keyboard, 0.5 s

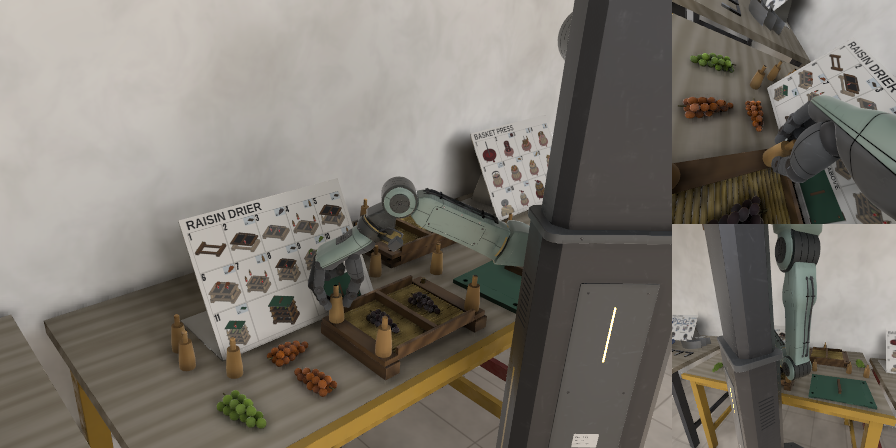R 9 690 1142, 0 100 0, -100 0 1, 20, tips 19 35 148, 31 75 150, 8 74 150, -13 52 67. Base. Camera 782, 0 41 91, 100 -1 0

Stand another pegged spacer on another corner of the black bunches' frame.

> f4 x15 thumb -1 -3 1 index 0 2 1 middle 0 1 1
